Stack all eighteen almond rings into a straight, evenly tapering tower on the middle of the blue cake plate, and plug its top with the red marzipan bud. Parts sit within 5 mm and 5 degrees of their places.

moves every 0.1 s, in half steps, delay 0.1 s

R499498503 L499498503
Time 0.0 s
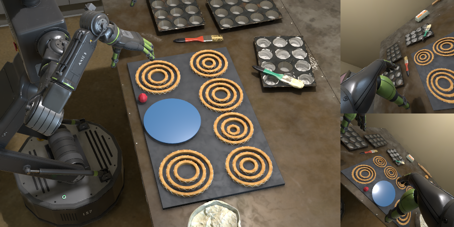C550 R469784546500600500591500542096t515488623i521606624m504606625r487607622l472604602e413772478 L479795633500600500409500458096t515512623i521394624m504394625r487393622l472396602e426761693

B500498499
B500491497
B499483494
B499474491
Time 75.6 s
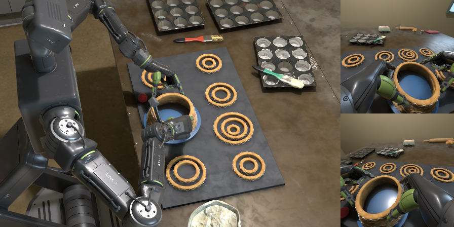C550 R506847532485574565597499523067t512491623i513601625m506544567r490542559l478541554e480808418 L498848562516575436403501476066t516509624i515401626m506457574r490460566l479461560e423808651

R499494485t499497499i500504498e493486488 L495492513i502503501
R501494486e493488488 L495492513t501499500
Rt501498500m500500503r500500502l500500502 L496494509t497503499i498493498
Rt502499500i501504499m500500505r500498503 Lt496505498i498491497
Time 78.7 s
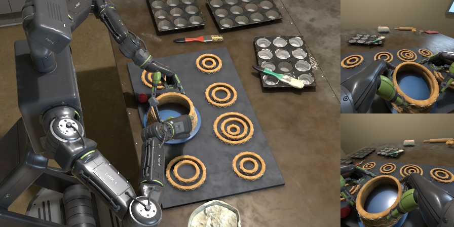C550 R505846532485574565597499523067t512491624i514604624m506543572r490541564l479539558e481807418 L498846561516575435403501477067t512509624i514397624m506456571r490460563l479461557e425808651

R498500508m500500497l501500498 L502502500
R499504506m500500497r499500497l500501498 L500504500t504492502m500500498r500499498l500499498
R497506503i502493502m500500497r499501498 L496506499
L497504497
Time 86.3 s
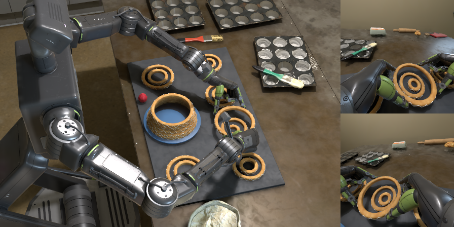C550 R562855524485573566597499524064t513493624i514599626m506544567r490541560l479540554e492807433 L555855553517574434403501476065t513509624i514402626m506456570r490459562l479461556e460812623

R490476506 L489478495e501486504
R484460506 L482460498e497478514
R469446511 L467448502e488476526
R447444514 L447444506
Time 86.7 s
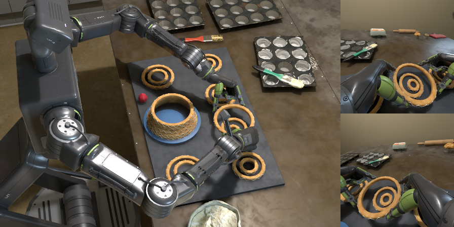C550 R560850525485573566597499524064t513492624i514599626m506543567r490541559l479540554e491804431 L553850553517573434403501476065t513509624i514402626m506456567r490459560l478460554e459808627

R426446515e487468470 L430448508
R412454516e481476467 L418458507
R405466518e480490471 L412470508
R402476522e483498477 L408478507
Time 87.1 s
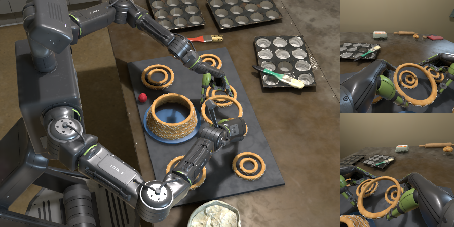C550 R544840527485573566597499523064t513493624i514599626m506543567r490541559l479540554e487799423 L538841555517573434403501476065t513509624i514403626m506456567r490459560l478460554e450806637

R400486523 L405486508
R399492525 L404492508
R398498529 L402498507
R400504529 L404502506
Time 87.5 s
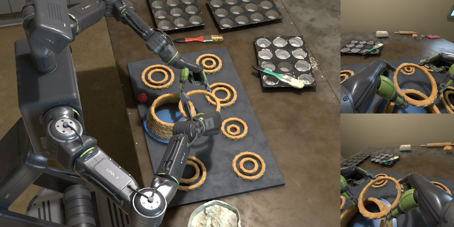C550 R527838530485573566597499523064t512493624i513599625m506543567r490541559l479540554e484800420 L521839558517574435403501476065t512509624i514403626m506456567r490459560l478460554e440806644

R412508522 L415506504e446500526
R426510515 L430510500e456500520
R448512510t506507502m500501499r500501499 L451516497
R468512507 L468518494
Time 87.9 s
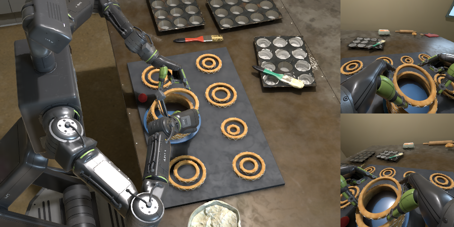C550 R508841533485573566597499523064t511493624i512599625m506544567r490541559l479540554e482806420 L502841561517574434403501476065t511509624i513402626m506457567r490459560l478460554e426807651

R484506506 L483510492t505491503i502502501m500499499r499500499l500500499
L492502492
R495498505
hold
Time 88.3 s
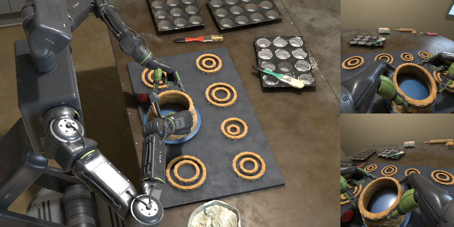C550 R506842534485573566597499523064t512493624i513599625m506544566r490542559l479540554e482807420 L499843561517573434403501476065t511508624i513400625m506456566r490459559l478460554e425808651

hold
R493498504 L498498491
R493500502 L500500492
R496502501 L498504491
R495506503 L498504491
